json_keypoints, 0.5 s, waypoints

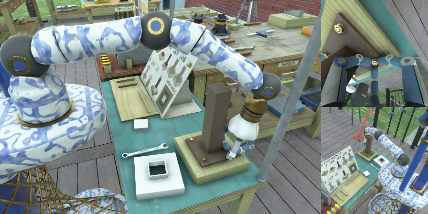R 588 -206 813, -22 5 -97, 28 -95 -12, 16, tips 0 -16 132, 14 8 133, -14 8 133. Base. Camera 224 -611 1349, 25 78 -57, 95 -31 -2
{"arm": {"points": [614.6, -212.3, 929.8, 583.0, -188.6, 815.0, 593.4, -223.3, 810.8], "thumb": [0.0, -16.2, 132.4], "index": [13.9, 8.2, 132.7], "middle": [-14.1, 8.1, 132.9]}, "base": [0.0, 0.0, 0.000]}

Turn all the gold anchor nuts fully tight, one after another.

{"arm": {"points": [614.5, -213.0, 929.5, 585.7, -196.7, 813.7, 591.4, -215.7, 811.3], "thumb": [0.0, -7.8, 129.2], "index": [3.0, 1.3, 127.0], "middle": [-2.4, 2.0, 127.4]}, "base": [0.0, 0.0, -0.001]}
